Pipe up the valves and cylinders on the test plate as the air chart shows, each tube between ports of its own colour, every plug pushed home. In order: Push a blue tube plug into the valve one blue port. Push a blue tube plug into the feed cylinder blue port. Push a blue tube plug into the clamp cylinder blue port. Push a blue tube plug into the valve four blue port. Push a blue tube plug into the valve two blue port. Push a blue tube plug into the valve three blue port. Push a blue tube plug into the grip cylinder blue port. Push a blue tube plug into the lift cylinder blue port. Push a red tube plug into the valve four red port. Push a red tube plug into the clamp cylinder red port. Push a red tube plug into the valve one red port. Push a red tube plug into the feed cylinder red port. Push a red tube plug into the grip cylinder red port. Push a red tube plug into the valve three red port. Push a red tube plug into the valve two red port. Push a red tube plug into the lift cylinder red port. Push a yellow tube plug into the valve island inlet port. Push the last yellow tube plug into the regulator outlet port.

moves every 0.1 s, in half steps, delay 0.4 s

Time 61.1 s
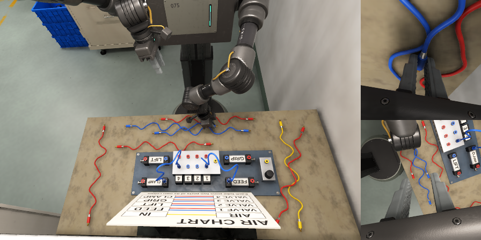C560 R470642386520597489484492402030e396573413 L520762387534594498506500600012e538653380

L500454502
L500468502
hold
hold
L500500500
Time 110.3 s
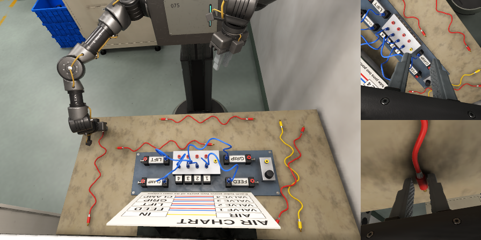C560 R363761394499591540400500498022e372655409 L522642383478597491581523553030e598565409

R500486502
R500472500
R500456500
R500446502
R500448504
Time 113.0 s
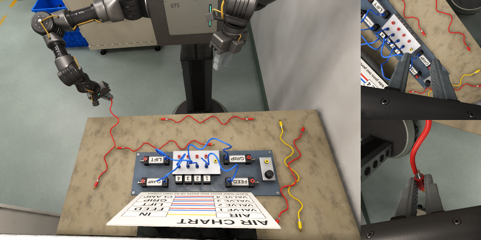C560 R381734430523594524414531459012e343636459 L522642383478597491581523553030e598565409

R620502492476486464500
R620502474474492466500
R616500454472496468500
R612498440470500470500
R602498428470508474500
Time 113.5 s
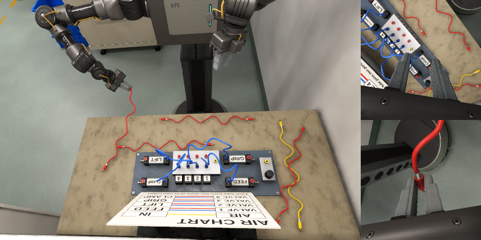C560 R409733441548587512437544436012e341638470 L522641383478597491581523553030e598565409

R594498418468514478500
R588498406466518482500
R580500398464522486500
R570502388464528490500
R556504384466530494500e544572446
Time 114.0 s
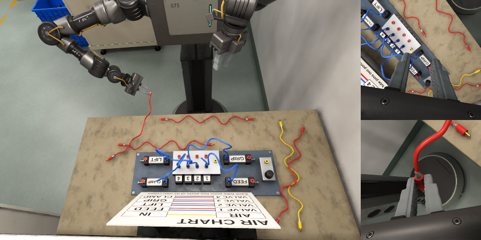C560 R439733429569572494450541424012e344646455 L522642383478597491581523553030e598565409

R540502382468534498500e548568450
R530500376470536500500e552568456
R520500376472538504500e556568460
R514502378474538504500e562568460
R514504376476536506500
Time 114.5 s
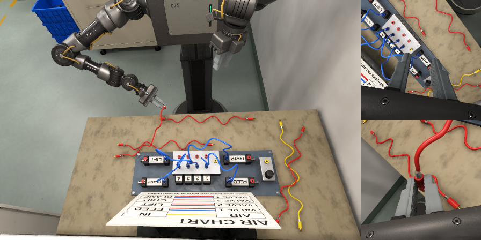C560 R459733401572557460438524425012e354663439 L522642383478597491581523553030e598565409

R518504372478536506500
R524506380484532504500
R530512398490524504500
R530522418494514504500e564522456
R524530438e550512464
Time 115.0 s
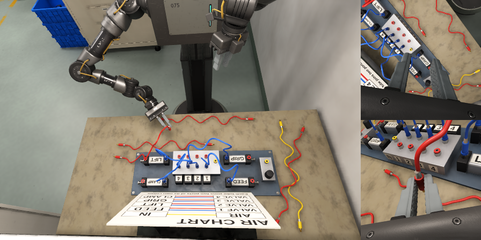C560 R465733369552544427417506445012e368679428 L522642383478597491581523553030e598565409

R518532456
R512528474
R506516488500500500500
hold
hold
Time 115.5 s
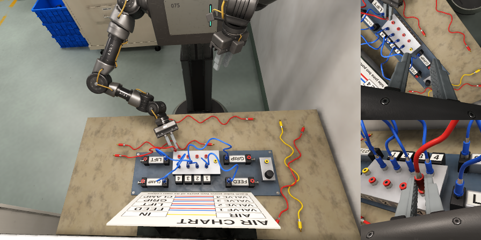C560 R471736345537539415408500460012e386688417 L523642382478597491581523553030e598565409

hold
hold
hold
R504500504
R508502508
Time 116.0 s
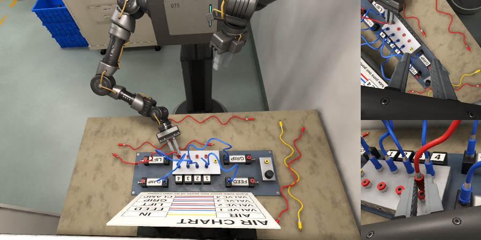C560 R473741340537539415408500460012e390690415 L522642383478597491581523553030e598565409

R508506506
R504508498
R502510498
R500512500
R500516502
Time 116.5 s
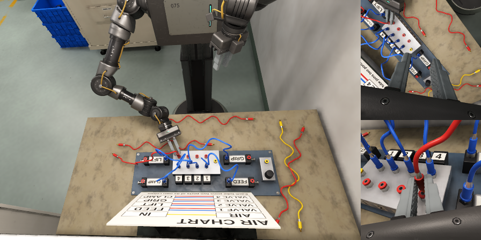C560 R474741341537539415408500460012e390690415 L522642383478597491581523553030e598565409

R498518502
R498520502
R500522502
hold
hold
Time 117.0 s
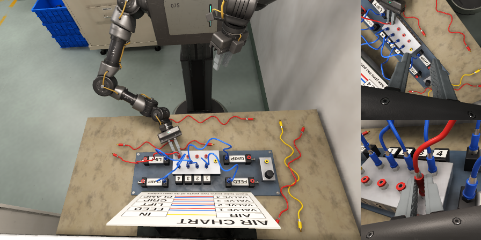C560 R475743341537538415408500460012e392692416 L522641383478597491581523553030e598565409

R500504500
R498498500
R498494500
R498492500
R498490500
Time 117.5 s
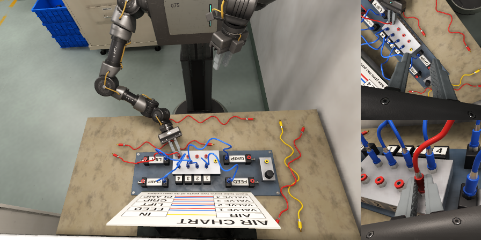C560 R475745341537537415408500460012e392693416 L522641383478597490581523553030e598565409

hold
hold
R498494500
R498498500498500500518
hold
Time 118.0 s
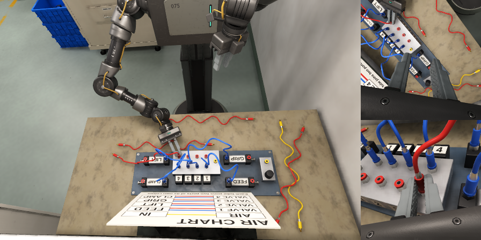C560 R475745341537540416409500460012e391692416 L522642382478597491581523553030e598565409

hold
hold
R500500504500500500492
R492492522
R480482546
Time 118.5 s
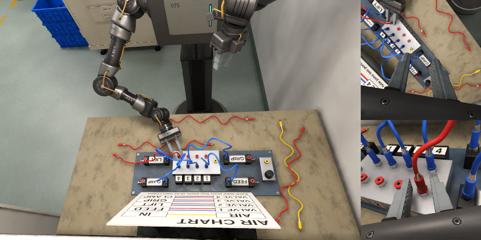C560 R474744341537539416409500460030e391692416 L522641383478597490581523553030e598565409

R464476570500498500500
R448472578500494504500e432476540
R426470558502482512500e408432530
R408470530506468520500
R402472510512462528500
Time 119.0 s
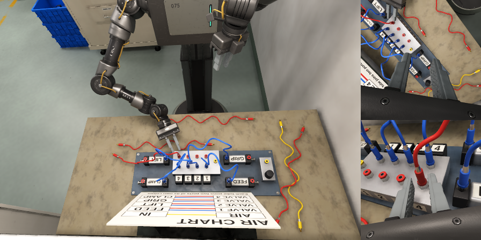C560 R471742347537539416409500459022e388691418 L523642382478597491581523553030e598565409

R406474502518462534500
R410474498522464540500
R412474496522466546500
R414478494524468550500e488398478
R414484490524472552500e508408462
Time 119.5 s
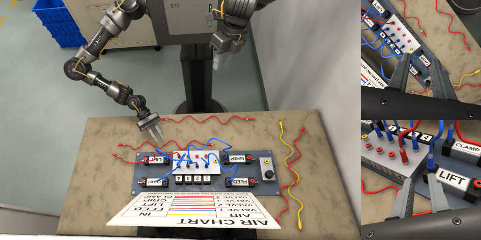C560 R450734358548551428421488439022e365672426 L522642383478597491581523553030e598565409

R414492484524476554500
R416498482524478556500
R418504480524484558500
R420508478526492558500
R428512478532502556500
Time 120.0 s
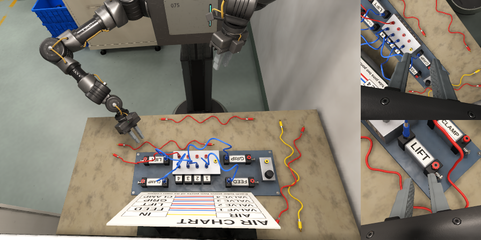C560 R427729356536581453450474417022e358644423 L522641383478597490581523553030e598565409

R436514478538514550500
R442514482542524544500
R450512486542532538500
R458512490540534532500
R464516494536532526500e636546438
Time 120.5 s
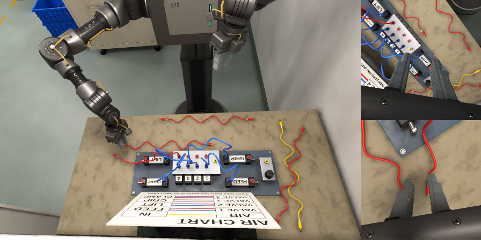C560 R407732351495597478470478407022e371632406 L522641383478597490581523553030e598565409

R464526496524524516500e606554460
R464534492512514510500e570558484
R468538496e538552498
R480536500
R490520500
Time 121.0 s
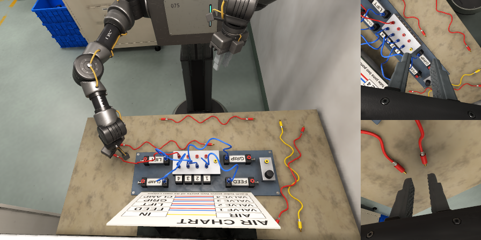C560 R395736348468593518450499414022e403637386 L522642382478597491581523553030e598565409

R498510502
hold
hold
R498516504498498496500
R494534508496496492500
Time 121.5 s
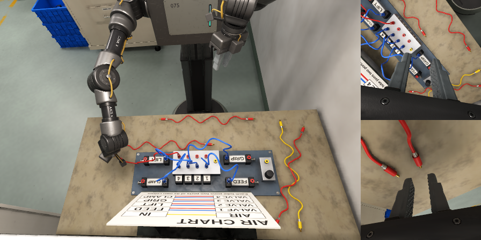C560 R389744348466591523446501416022e413649385 L522642383478597491581523553030e598565409

R490550514494494490500
R488554514492492490500e452524520
R490552510494494490500e466532520
R494544504496496492500e486534514
R498534502e498528512
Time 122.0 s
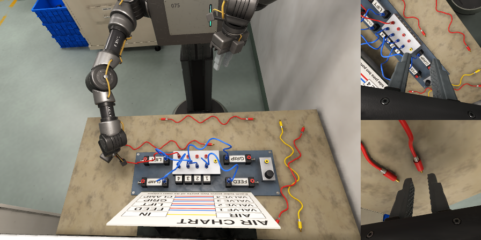C560 R389749349468593520448501415022e410650386 L523642383478597491581523553030e598565409

R500522502e502520508
R500512502e502512506
hold
hold
hold
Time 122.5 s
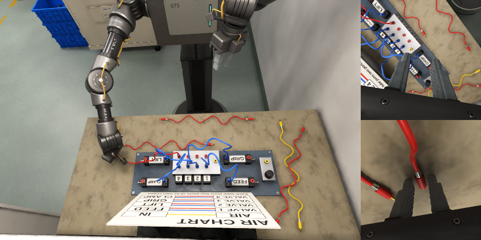C560 R387761351474595515452501413022e404657389 L522641383478597491581523553030e598565409

R500500500500500500478
hold
hold
hold
R500492502
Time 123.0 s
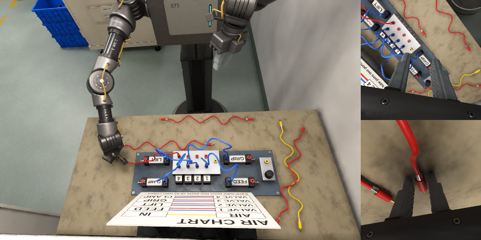C560 R387762351474595515452501413022e404659390 L522642383478597491581523553030e598565409

R500480502
R500464500
R500450498
R498448500
R498454500
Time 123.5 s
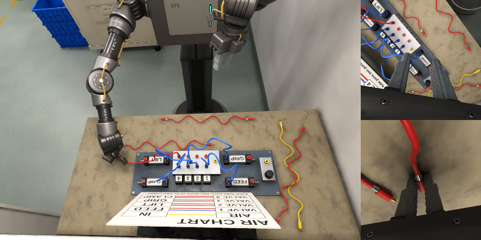C560 R387761351474595515452501412012e404659390 L522642383478597491581523553030e598565409

R498468500
R500484500
hold
hold
R500500500
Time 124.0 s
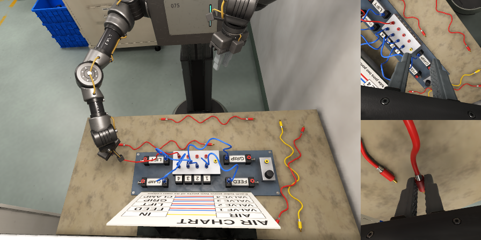C560 R386749351474595515452500413012e397649390 L522642383478597491581523553030e598565409

hold
R500488500
R502468500498500498500
R506452498492498490500
R510444496480498476500
R522450492470502464500
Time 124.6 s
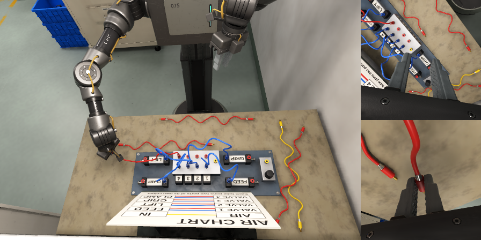C560 R386748351474595515452501413012e397648390 L522642383478597491581523553030e598565409

R534462486462510458500
R546476478460516456500
R554488470458518456500
R556496466456518458500
R554498466454518460500
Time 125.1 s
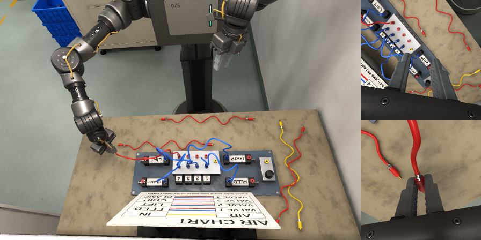C560 R390736350492600499451495413012e381638398 L522642383478597491581523553030e598565409

R554496466454516460500
R556490464454516460500
R558488460456518458500
R558490456458520458500
R554496454462524458500
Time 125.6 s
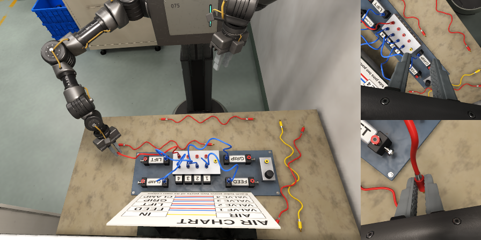C560 R404733342525589461434485426012e362644417 L522642382478597491581523553030e598565409

R550502450466530458500
R546510444474530462500
R542518436482526474500
R536526434490518484500e562552456
R532532436
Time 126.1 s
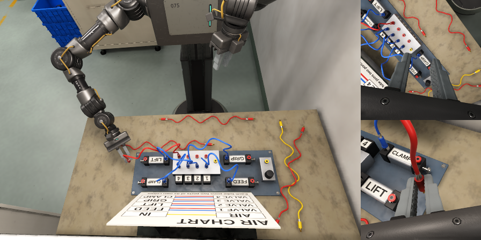C560 R419731330541556428417490445012e359659426 L522641383478597491581523553030e598565409

R524530448
R518528466
R510520484
hold
R500502500
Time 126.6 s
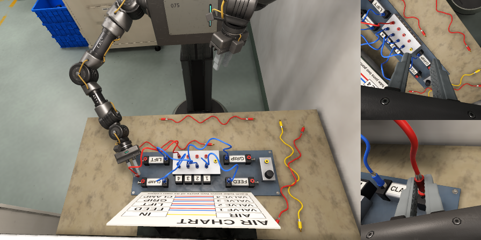C560 R429737314537540416409500460012e373675418 L522642382478597491581523553030e598565409

hold
hold
hold
hold
R502500500
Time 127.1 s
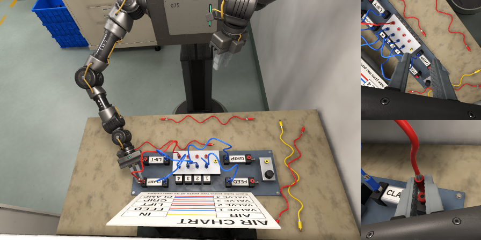C560 R431740311537540416408500460012e378678415 L522641383478597491581523553030e598565409

hold
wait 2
R502502506
R502504512
R502508508
R502510500
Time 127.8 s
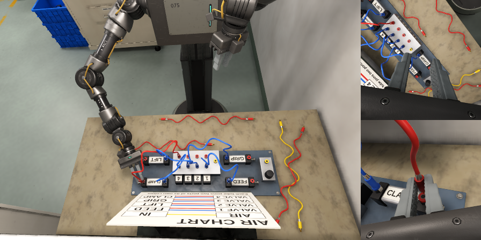C560 R431740310537540416408500460012e379678415 L522642383478597491581523553030e598565409

R502514500
R502514502
R500516502
R500518502
R500520502
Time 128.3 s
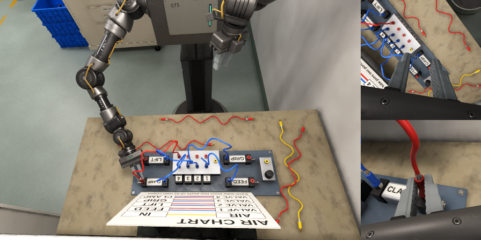C560 R431742312537540416408500460012e379679415 L522641383478597491581523553030e598565409

R500524502
hold
hold
R498506504
R498500504
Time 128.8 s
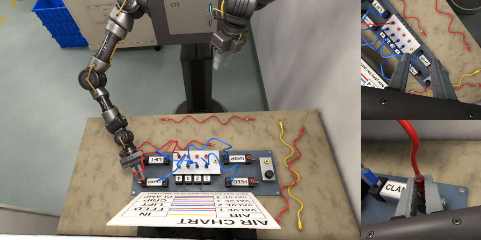C560 R431744312537538415408500460012e381681415 L522641383478597490581524553030e598565409

R498496502
R498494502
hold
hold
hold
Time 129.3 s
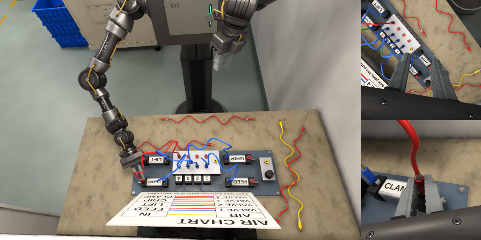C560 R431745312537540416408500460012e380681415 L522642382478597491581523553030e598565409

R498498504 L516516498500496500492
R498500504498500500518 L534534494502490502500
L554554490504482506500
R496500506 L568568488506476508500
R492492520 L578582484508470508500e570560492
R482484542 L576584482510466506500e566560496
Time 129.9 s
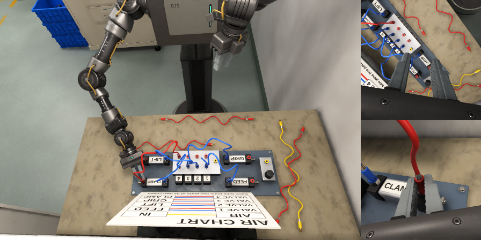C560 R431745312537540416408500460012e380681415 L523643382478597490581523554030e599566409

R468476572 L574586486510462506500e562568496
R462474596 L570584490512458504500e560568498
R460468608502490496500 L574582488512456504500e556564504
R464460610506476494500 L578582484512456502500
R474448602510462492500 L584582482514456500500
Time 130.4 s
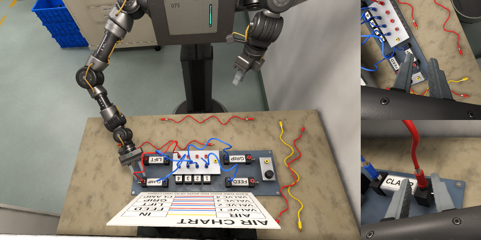C560 R429743316537540416408500460030e376679419 L541661378474596491564524573022e615580406

R490438592512452490500 L584582484514454498500
R516424572514448492500 L580576484512454494500e536564508
R542412556514448494500 L580572484512452492500
R562404540514448498500 L584570486514450490500
R572402532512450504500 L586570490514450488500e518552504
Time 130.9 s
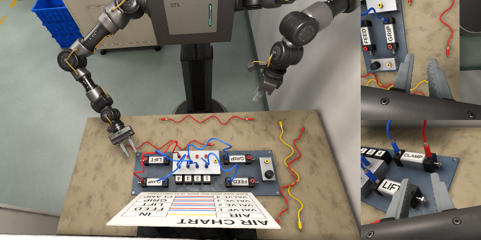C560 R420734344550542424415504447030e356666438 L561684374475597493529515594022e631598408

R570404528512452510500 L586564492514450484500e516548502
R568404530510454514500e514436446 L588560494514450482500e504534496
R564402532508456518500 L584554494514450480500
R562402534508458524500 L582554496516450478500
R556400536506464530500 L578552496518452476500
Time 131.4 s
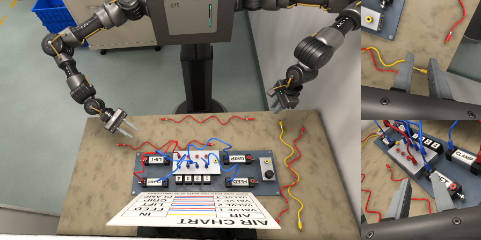C560 R430711358578547458446514417030e350649439 L583703371484599496486502599022e638613410

R552398536502468534500 L578554494520454472500
R550398538500474538500 L576556494522454470500
R546406540498480542500e560388446 L572556498522456472500
R542412540494488546500e568378454 L568558500520462474500
R542414540492494546500 L566562500518470474500
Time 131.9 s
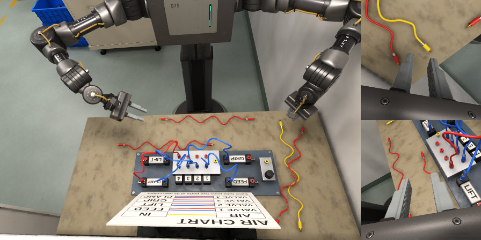C560 R446686367577564491477514404030e356632425 L606719370502600508443494582022e637621406

R542420538490500544500 L552560500512482484500
R544422534490504540500 L538554498504492492500
R540430532492506534500 L524544500
R534438528492506526500e578404508 L512534502
R524456520494506518500e558420520 L504516502
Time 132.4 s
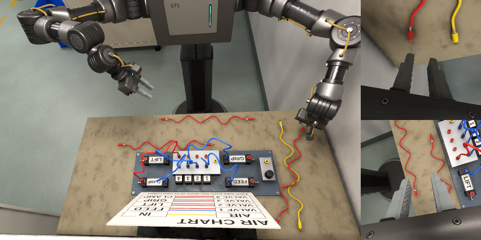C560 R458662378548588498489504401030e371603413 L625735369519593532416499554022e624632393

R516468514496504512500e544442518 L498504500
R508484508
R502494500
hold
hold
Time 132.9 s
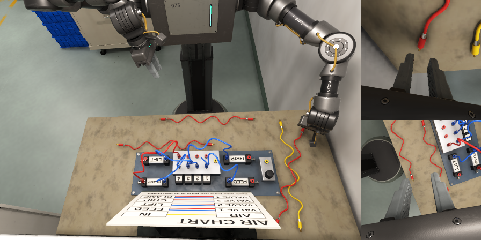C560 R467645385522597488484492402030e392577412 L632745370521591535414500550022e621641391

R500500502 L504514506
L508532514e504528504
L512548516e502542506
L512556514500502502500e500548508
L508552510e498546508
